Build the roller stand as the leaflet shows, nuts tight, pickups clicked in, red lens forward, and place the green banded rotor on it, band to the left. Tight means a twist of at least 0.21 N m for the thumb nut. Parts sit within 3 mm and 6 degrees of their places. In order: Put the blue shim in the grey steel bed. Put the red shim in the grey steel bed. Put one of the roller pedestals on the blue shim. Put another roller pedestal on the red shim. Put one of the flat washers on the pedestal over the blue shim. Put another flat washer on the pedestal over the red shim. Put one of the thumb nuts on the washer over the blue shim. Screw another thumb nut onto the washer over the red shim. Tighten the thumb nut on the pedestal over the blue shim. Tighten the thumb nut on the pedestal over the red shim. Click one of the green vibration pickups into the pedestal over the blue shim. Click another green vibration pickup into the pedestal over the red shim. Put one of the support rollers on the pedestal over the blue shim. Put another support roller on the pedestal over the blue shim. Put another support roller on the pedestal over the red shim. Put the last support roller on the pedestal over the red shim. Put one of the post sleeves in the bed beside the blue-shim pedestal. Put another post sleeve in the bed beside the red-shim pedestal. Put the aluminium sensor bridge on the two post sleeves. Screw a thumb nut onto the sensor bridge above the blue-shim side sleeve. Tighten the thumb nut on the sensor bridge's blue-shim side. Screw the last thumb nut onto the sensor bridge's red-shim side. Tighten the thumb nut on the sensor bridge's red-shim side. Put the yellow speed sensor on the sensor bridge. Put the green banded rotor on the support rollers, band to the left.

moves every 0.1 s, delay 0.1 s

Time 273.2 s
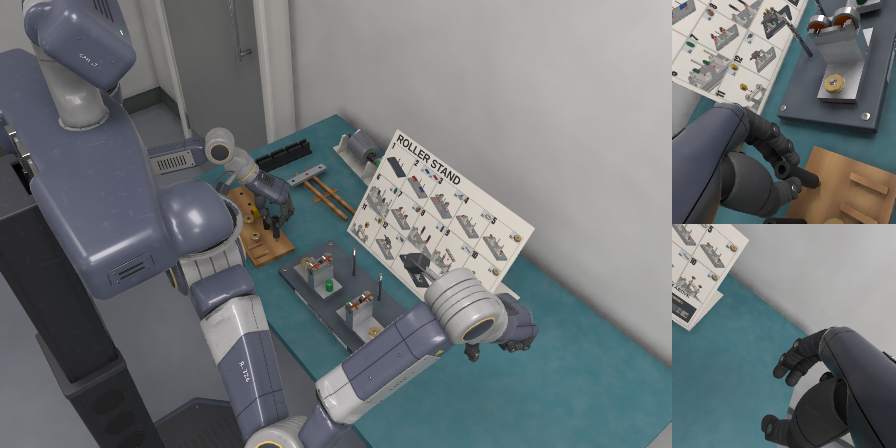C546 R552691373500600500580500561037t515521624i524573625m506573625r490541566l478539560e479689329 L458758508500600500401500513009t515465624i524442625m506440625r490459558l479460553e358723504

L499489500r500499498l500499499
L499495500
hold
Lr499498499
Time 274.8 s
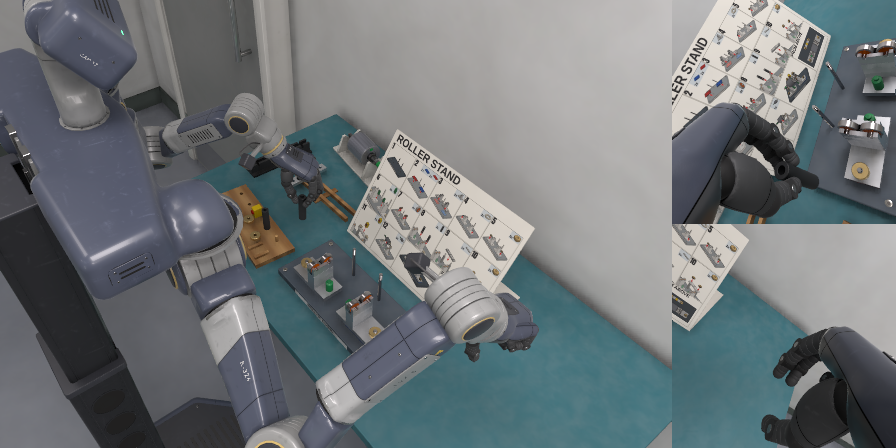C546 R552691373500600500580500561037t515521624i524573625m506573625r490541566l478539560e479689329 L483730488500600500401500516009t514465624i523443625m506440625r489457556l478458551e393715524

L541500467e549487499
L541500467500502499500e548487494
L542500468500502498500e546486491
L541500468500502498500e544485487
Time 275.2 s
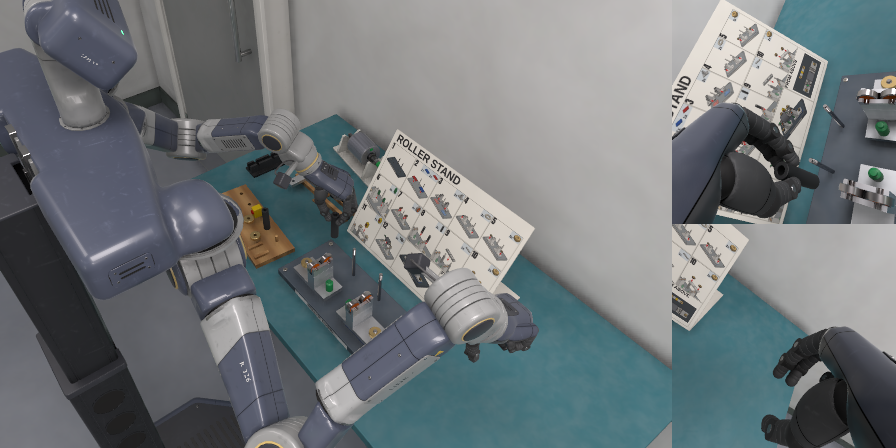C546 R552691373500600500580500561037t515521624i524573625m506573625r490541566l478539560e479689329 L502730474500600501402500519009t514465624i523443625m506440625r489457556l478458551e415709522

L541500467500502499500e542484483
L539502469500502499500e538485480
L535506473e532487480
L525511481500501499500
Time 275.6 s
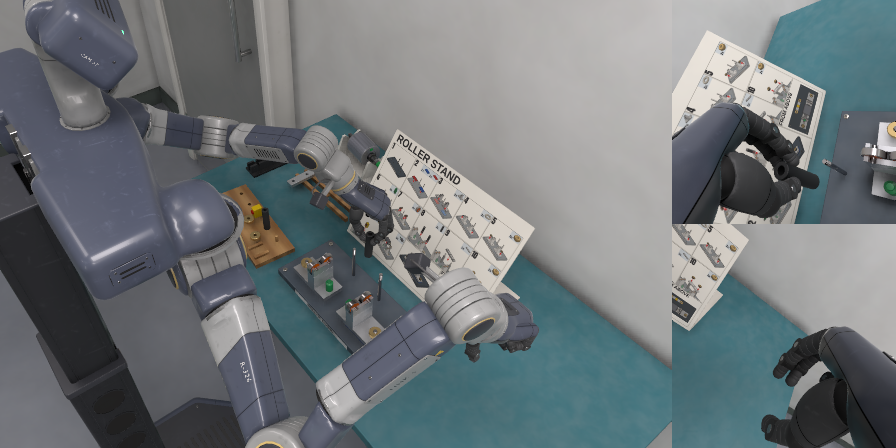C546 R552691373500600500580500561037t515521624i524573625m506573625r490541566l478539560e479689329 L519731460500600501402500521009t514465624i523443625m506440625r489457556l478458551e432702514

L510517492
L500516500
hold
L498502502
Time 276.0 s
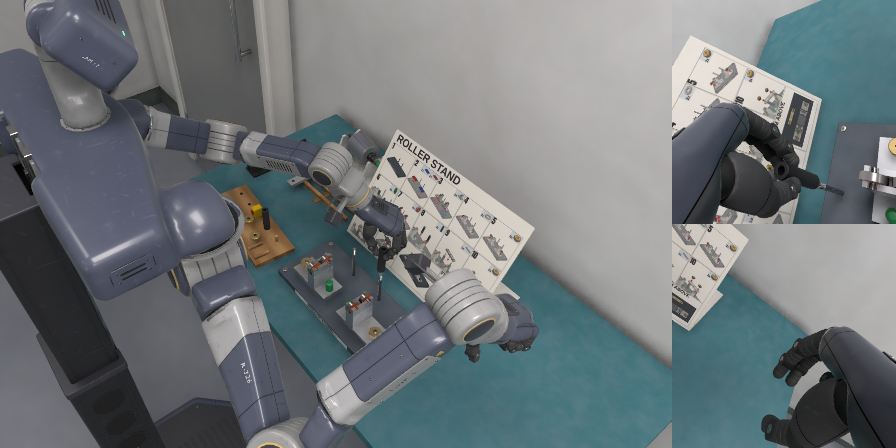C546 R552691373500600500580500561037t515521624i524573625m506573625r490541566l478539560e479689329 L520736459501600501402501522009t514465624i523443625m506440625r489457556l478458551e433703511

L499500501500500499500
hold
L499502500501500499500
L498507500502500499500
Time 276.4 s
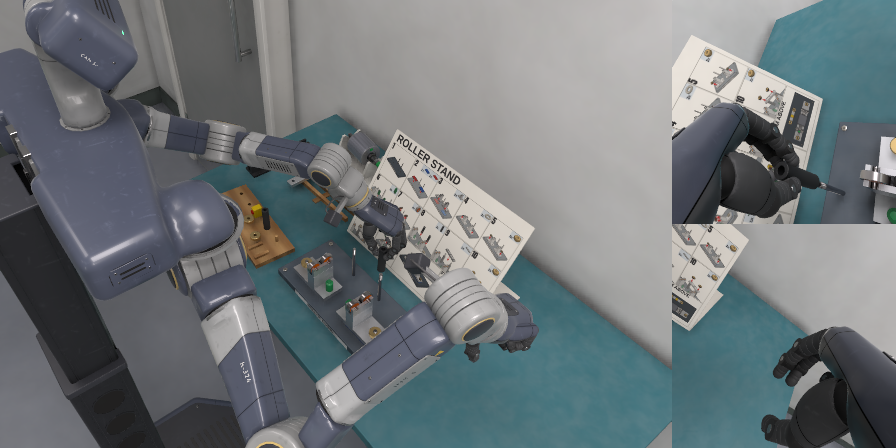C546 R552691373500600500580500561037t515521624i524573625m506573625r490541566l478539560e479689329 L520736460502600501402502522009t514465624i523443625m506440625r489457556l478458551e432703511

L498511500
L498513501
L499511501
L499505500500501499500
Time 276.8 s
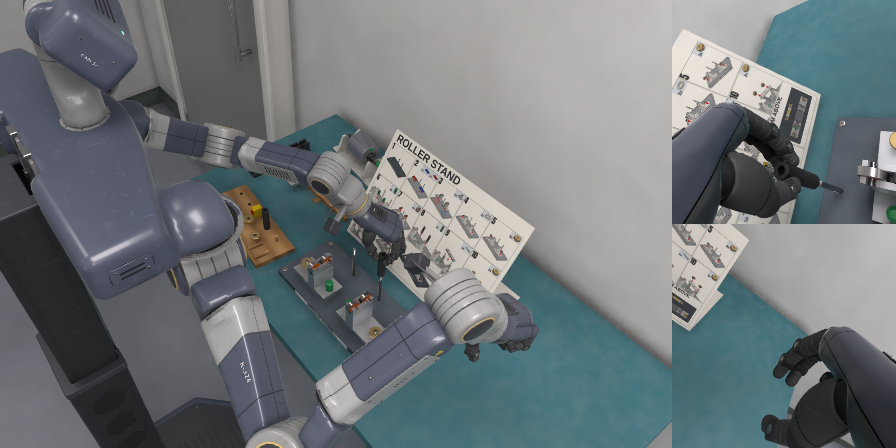C546 R552691373500600500580500561037t515521624i524573625m506573625r490541566l478539560e479689329 L520742460502600502402502522009t514465624i523443625m506440625r489457556l478458551e431705510

hold
L498499500
Lt503483494m499510495
L498504500
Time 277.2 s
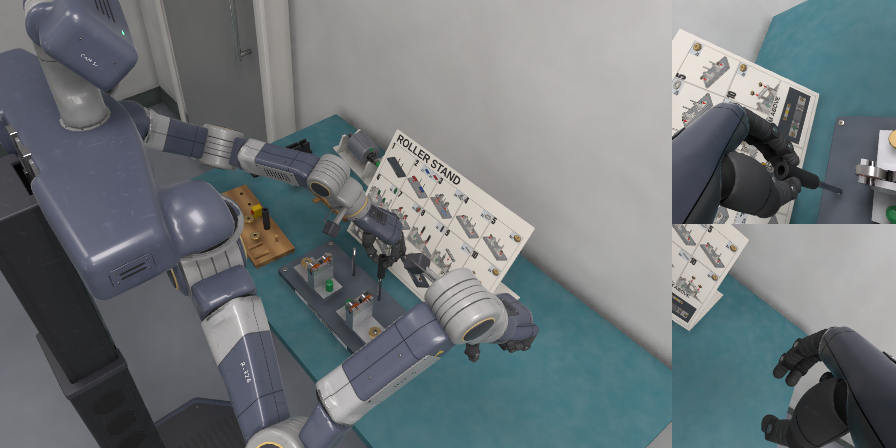C546 R552691373500600500580500561037t515521624i524573625m506573625r490541566l478539560e479689329 L520742460503600502403502523009t515465624i523443625m506440625r489457556l478458551e431706510

L498511500
L499519501
L499526501e496506497
L498530500
